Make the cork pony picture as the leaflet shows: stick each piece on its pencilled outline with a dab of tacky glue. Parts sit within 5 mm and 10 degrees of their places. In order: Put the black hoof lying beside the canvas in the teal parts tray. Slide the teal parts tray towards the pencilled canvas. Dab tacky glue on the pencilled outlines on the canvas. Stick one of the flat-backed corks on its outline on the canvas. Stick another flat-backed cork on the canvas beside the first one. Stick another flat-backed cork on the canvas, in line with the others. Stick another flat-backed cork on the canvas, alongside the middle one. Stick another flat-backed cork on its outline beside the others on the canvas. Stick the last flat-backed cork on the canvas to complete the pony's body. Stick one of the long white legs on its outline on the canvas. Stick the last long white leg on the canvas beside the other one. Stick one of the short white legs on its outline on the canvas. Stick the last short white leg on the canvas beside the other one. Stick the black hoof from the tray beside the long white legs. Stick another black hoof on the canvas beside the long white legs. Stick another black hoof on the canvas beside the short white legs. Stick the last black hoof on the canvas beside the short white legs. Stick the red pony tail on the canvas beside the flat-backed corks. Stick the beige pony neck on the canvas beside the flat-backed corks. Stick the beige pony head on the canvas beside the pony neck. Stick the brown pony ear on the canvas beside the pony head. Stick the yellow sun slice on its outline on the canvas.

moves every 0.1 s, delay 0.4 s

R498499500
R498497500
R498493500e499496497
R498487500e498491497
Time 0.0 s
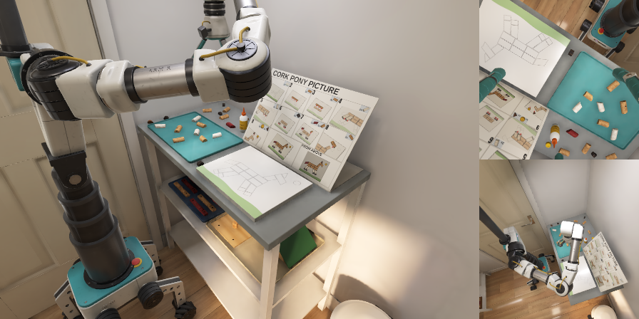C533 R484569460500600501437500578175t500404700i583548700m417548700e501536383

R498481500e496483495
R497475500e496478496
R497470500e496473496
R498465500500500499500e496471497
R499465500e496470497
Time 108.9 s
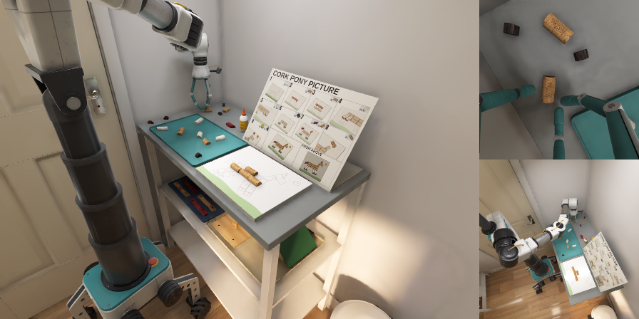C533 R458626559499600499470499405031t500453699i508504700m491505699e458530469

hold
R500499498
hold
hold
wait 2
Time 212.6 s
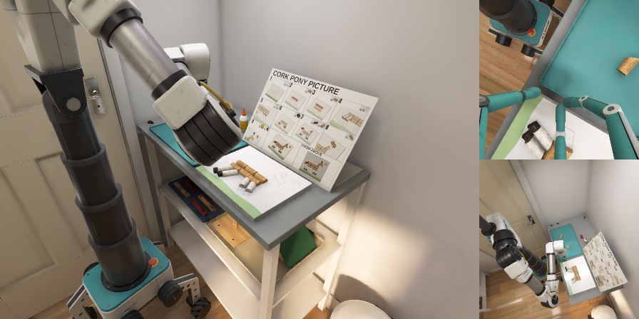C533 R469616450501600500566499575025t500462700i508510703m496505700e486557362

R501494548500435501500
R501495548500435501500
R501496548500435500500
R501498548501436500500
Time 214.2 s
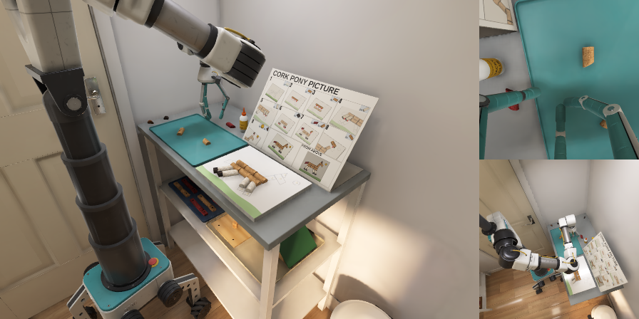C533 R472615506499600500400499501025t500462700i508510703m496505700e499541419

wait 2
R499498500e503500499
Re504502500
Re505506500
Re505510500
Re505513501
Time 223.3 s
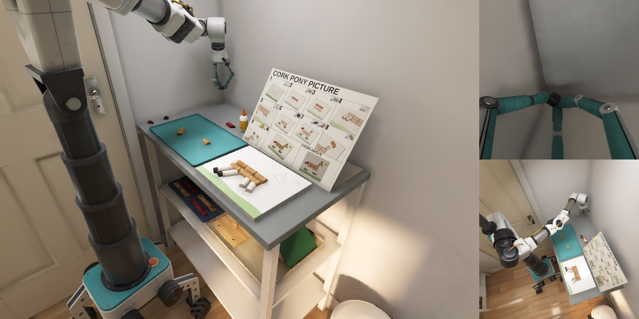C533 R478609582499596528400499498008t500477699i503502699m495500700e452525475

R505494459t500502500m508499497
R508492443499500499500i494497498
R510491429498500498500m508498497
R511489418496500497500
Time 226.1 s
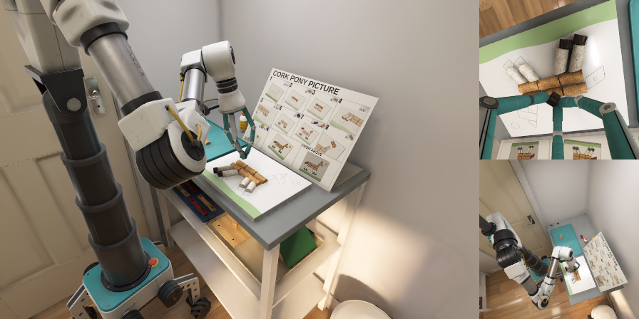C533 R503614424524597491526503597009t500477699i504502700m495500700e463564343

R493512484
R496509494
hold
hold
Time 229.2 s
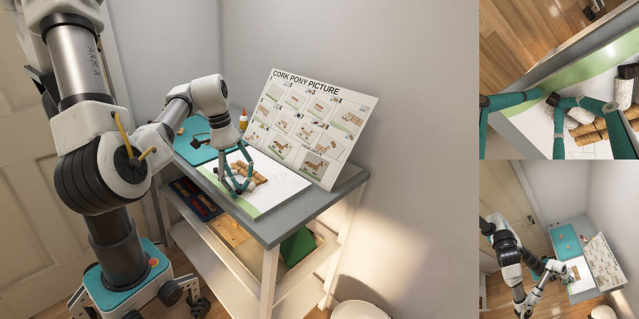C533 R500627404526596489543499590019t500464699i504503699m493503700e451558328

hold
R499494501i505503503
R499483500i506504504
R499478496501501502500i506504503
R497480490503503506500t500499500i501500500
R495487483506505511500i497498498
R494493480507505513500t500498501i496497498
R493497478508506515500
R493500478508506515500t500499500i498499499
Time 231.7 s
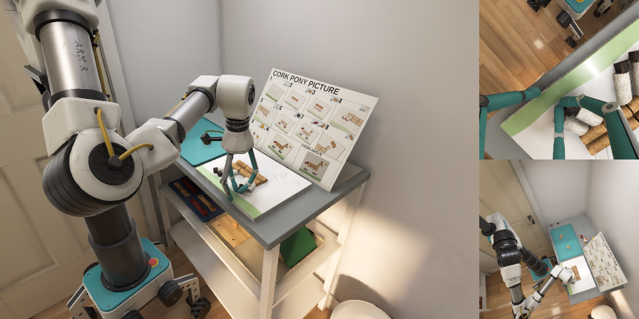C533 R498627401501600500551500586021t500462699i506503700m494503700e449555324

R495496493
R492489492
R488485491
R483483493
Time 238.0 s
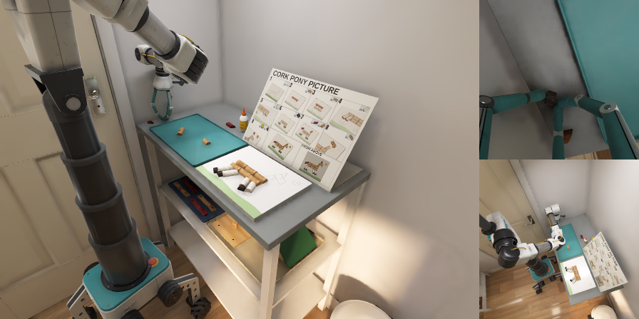C533 R414631539487599502478499403013t500471699i504502700m494501700e462550453

Rt500502500i497499499m506499498
Rt500505498i491496496m511495495
Rt500509497i486493494m516492493
Rt500510497i485492494m517492493
Ri485492494
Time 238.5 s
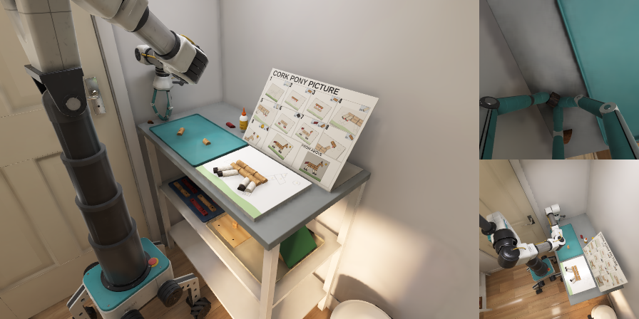C533 R414631539487599502478499402009t500477700i504502700m494502701e462550453

hold
Rm516492493
hold
R499499500t500507498i488494495m514494494
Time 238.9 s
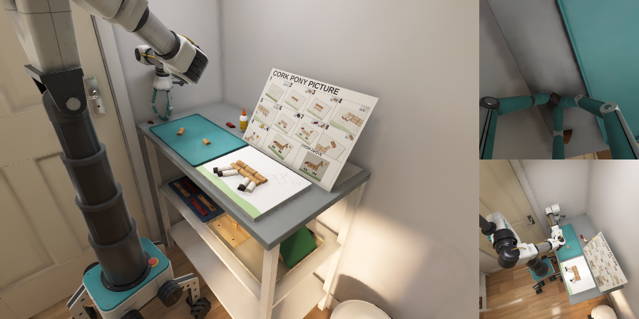C533 R414631539487599502478499402007t500478699i504501699m496501700e461550453

R499495500t500505498i490495496m512495495
R503488495t500504499i491496497m510496496
R509480486t500503499i492497497m509496496
R518475472500504499500t500502500i494497498m507497497
R529476457499509499500
R537479445497519499500
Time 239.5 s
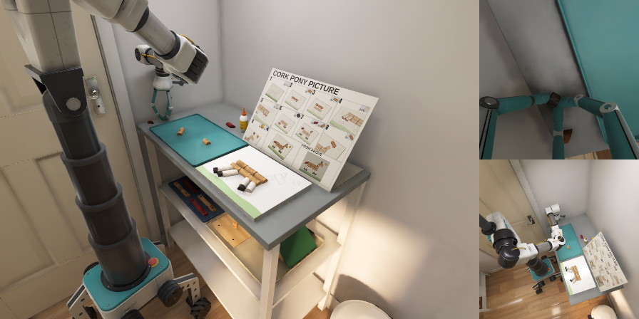C533 R414630538487599502478499403008t500478699i504501699m496501700e462550453

R542483437496529499500i493498498e539515442
R544485434494539499500e532518438
R543487435494547498500i494498498m507498498
R543488437493552497500
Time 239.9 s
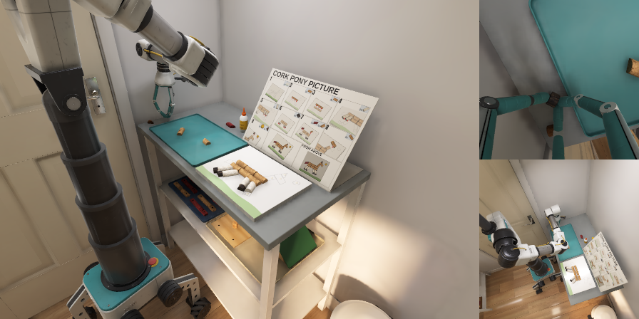C533 R422623528488599503470499405009t500477699i504501700m495501700e473551443

R541491438493554497500
R541492439494555497500
R540493439494555496500e516504438
R540494439495555496500e517498438
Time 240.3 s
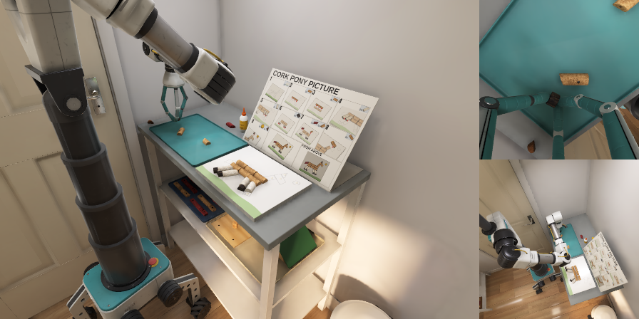C533 R437619507491600503430495429009t500477699i504501700m495501700e483557423

R541495439495555495500e520490438
R541496438496555496500e520486436
R541496438497555496500e515485434
R540496438498555495500e509486432
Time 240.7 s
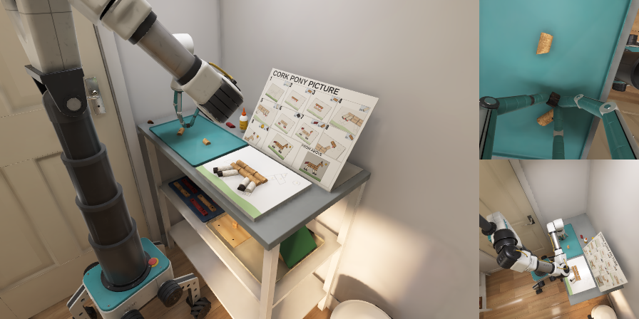C533 R451617487495600502402495481009t500477699i504501700m495501700e488560403

R540497438498556495500
R540497438499556495500
R540497438499556495500
R539497437500555494500
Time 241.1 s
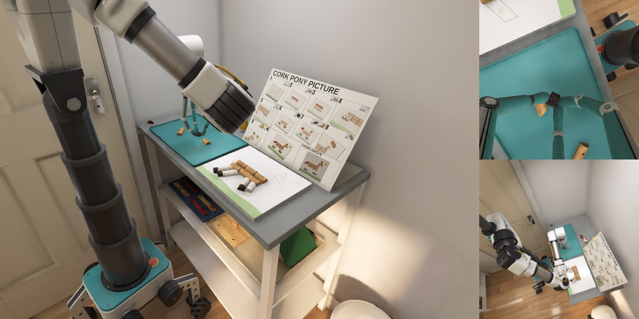C533 R465616467500600500409500540009t500477699i504501700m495501700e493556382

R539498437500555494500
R538498437501555494500
R538499437502555494500
R538500436502552493500
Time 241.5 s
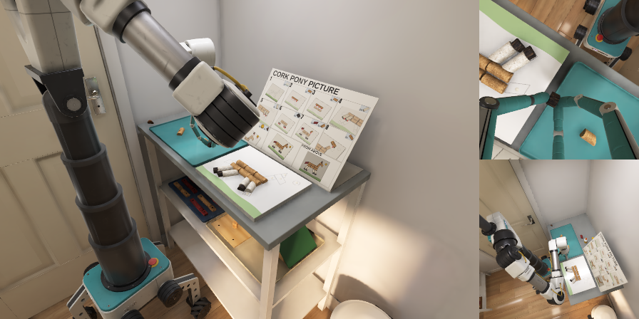C533 R478615447504600498449504586009t500477699i504501700m495501700e492550360

R537501433502548494500
R534503434502540495500
R529505437502530496500
R522508445501520497500
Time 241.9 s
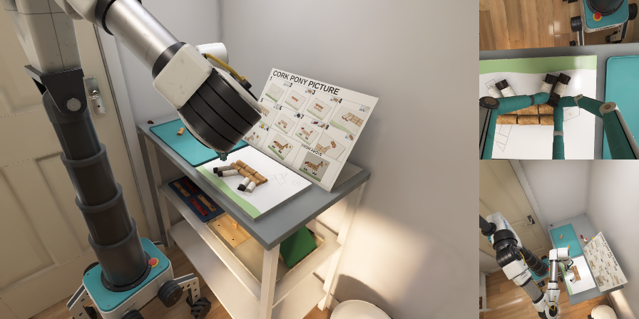C533 R489615429508600496499504600009t500477699i504501700m495501700e491541345

R515510454501512498500
R509511467
R504512480
R501510490
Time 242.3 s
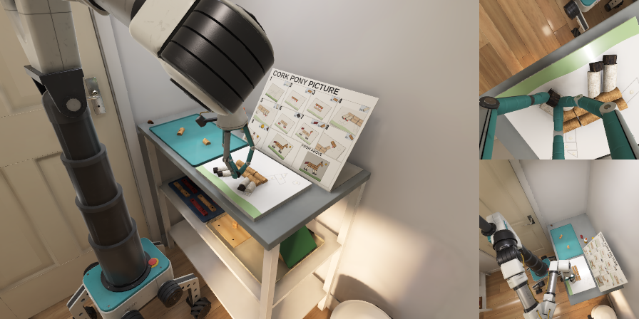C533 R501617406511599494543500590009t500477699i504501700m495501700e493512326

hold
hold
hold
hold
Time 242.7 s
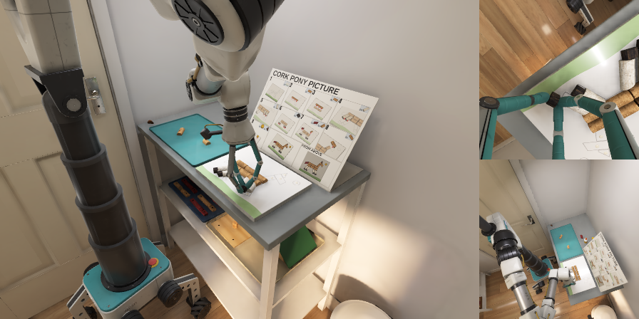C533 R503621397512599494548499588009t500477699i504501700m495501700e495500326

R499507500t500505499i491496497m510496496
R499515500i490496496m511495496
R499517500t500506499i490495496
R499514500
Rm511495495
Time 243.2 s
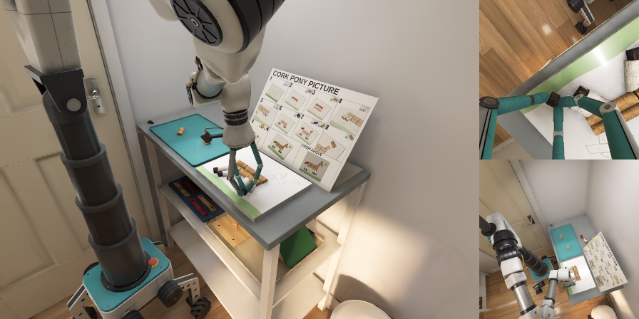C533 R503622397512599494548499588008t500477699i504501700m495501700e495501325

Rt500506498i489495496
hold
Rt500507498i488495495m512495495
Rt500508498i487494495m514494494
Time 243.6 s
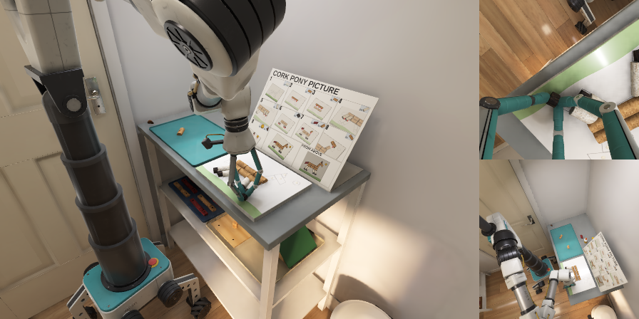C533 R504627397512599494548500588008t500478699i504501700m496501700e493507325

Rt500509498i486493494m515493494
Rt500495500i502502500m499502499
Rt500496500
Rt500496500
Rt500495500i501503501
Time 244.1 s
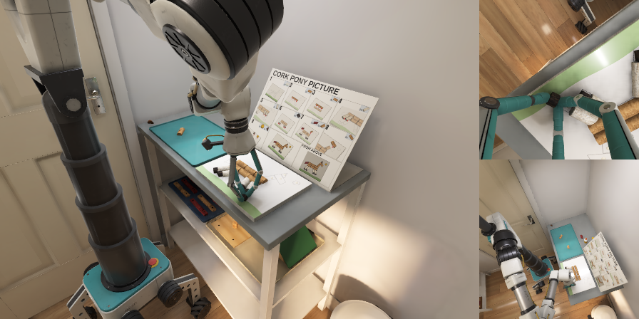C533 R504627397512599494548499588007t500478699i504501699m496501700e493507325

Rt500495500i502505501m501501500
Rt500495500i503506502
Rt500495500i504506502
Rt500496500
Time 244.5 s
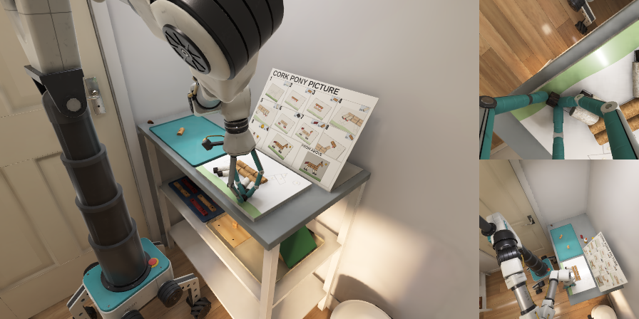C533 R504627397512599494548500588013t500473699i505501699m493502699e493507325

R499500501
Ri503502502
Ri503501502
Ri503500502
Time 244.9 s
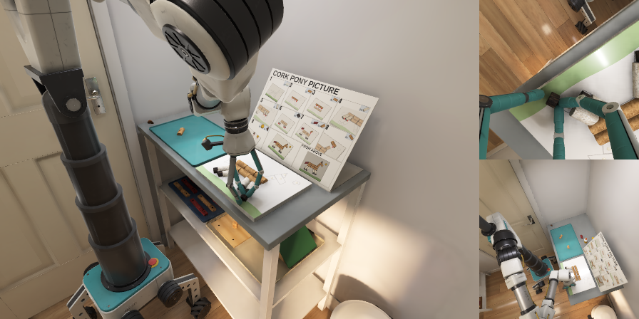C533 R504627397512599494548500588019t500466699i505504699m494504700e493507325

Ri503499501
Ri503499501
R499499500
R498491500i504499502
R498483498i504500502
R495481490502500503500i502501501
R492485481503500506500t500498500i498501499
R489492473504500509500
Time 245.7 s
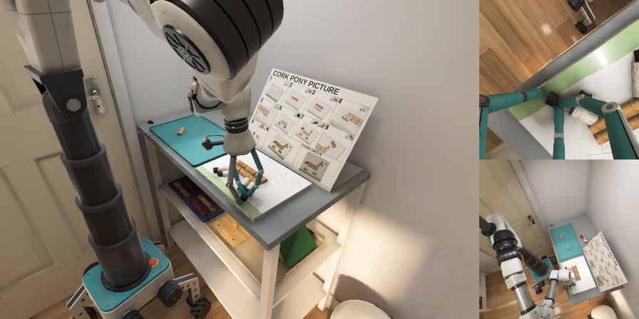C533 R504627397512599494548499588020t500465699i506503699m494504700e493507325

R489499471505500509500i498500499
R492508479504500507500t500499501
R496514489
R499514499
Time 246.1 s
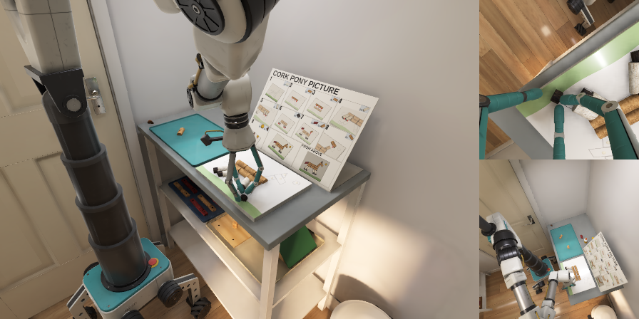C533 R502622393509600496548499588021t500464699i507503700m494503700e498489328

R502509506
R503504510
R503500512
R504499512
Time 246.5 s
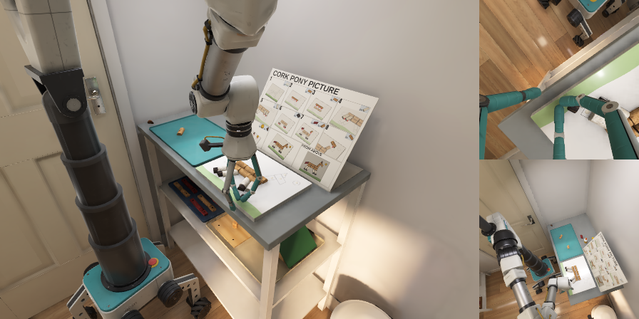C533 R500624387502600500548499588022t500462700i507503700m494503700e499482330

R504499513
R505499513
R504499513
R504499511
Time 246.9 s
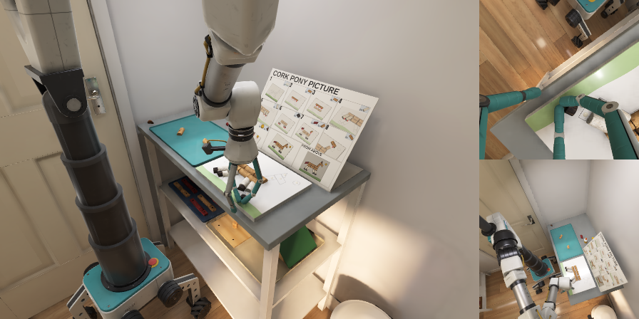C533 R501627390501600500548500588022t500462700i507503700m494503700e498488328

R502500509
R501499506
R500499505
hold
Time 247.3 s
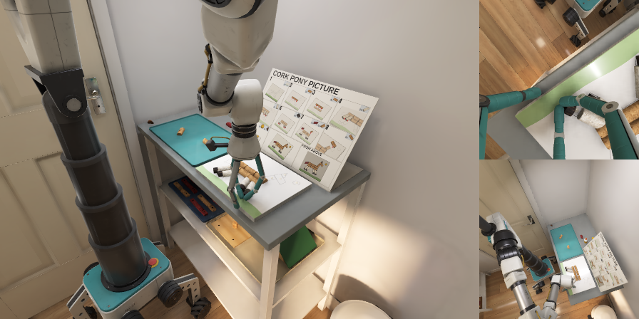C533 R503627394501600500548500588022t500462700i507503700m494503700e497495326

R499499501
R497499498
R495498495i498500499
R492492492
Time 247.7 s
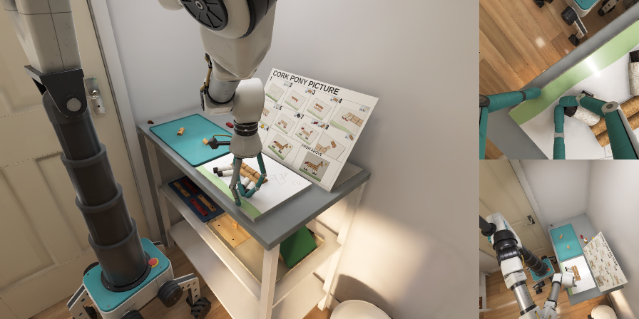C533 R504627396501600500548500588022t500462700i507503700m494503700e496497326

R489486491
R485484492i499500500
R481485494i500501500
R484490496i500501500
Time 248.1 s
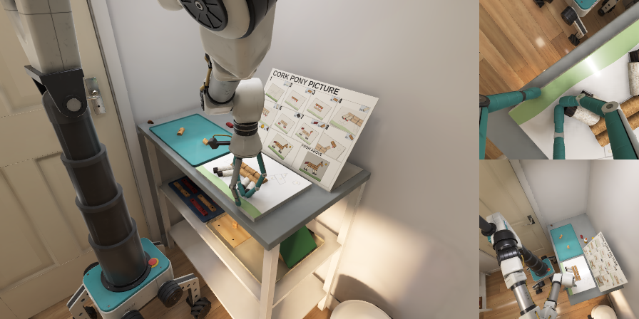C533 R503627396501600500548499588021t500462700i506503700m494503699e496497326

R489494498i499500500
Ri499500500
hold
hold
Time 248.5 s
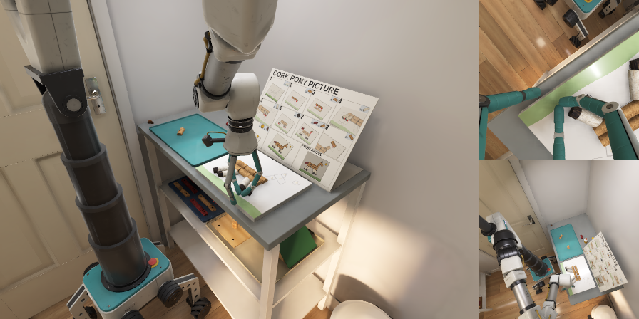C533 R499622393501600500548499588021t500462700i506503700m494503700e499485329

R498499506
R497498513500499500500
R494498527500496500500
R492497540500492500500
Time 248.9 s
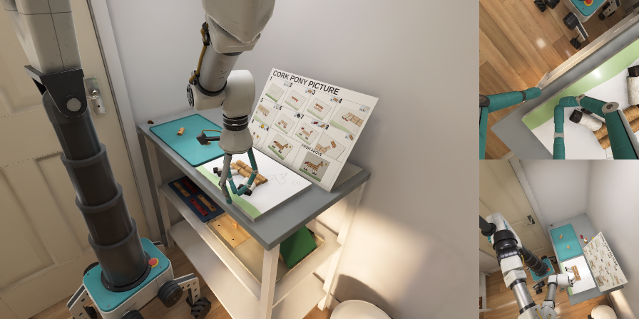C533 R497622392501600500548500588021t500462700i506504700m494503700e499484329

R489495555500483500500
R488494565500474500500
R486492574500462500500
R485492579500453500500
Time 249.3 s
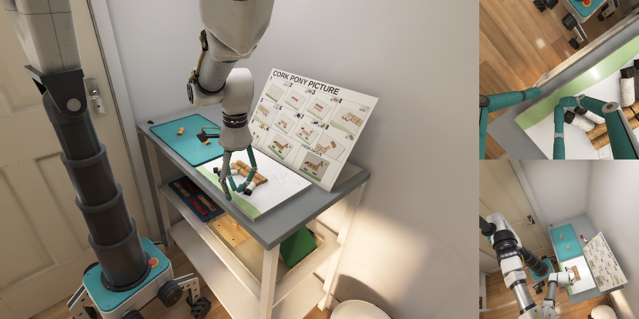C533 R496621399501600500545499589021t500462700i506504700m494503700e497494327

R485492582500446499500
R485493582500443499500
R485493582500442499500
R485493582500442499500
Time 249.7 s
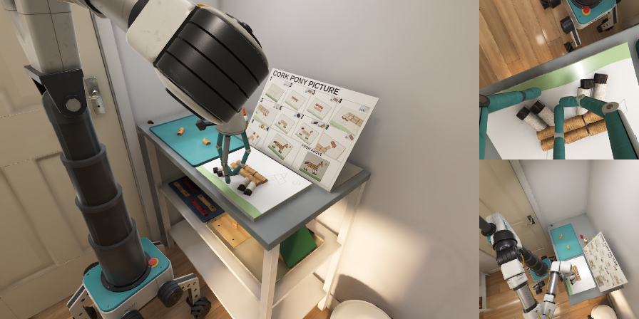C533 R493620417500600501519499598021t500462700i506504700m494503700e491521328

R486493581500442499500
R486493580500442499500
R487493580500443500500
R486493580500443500500
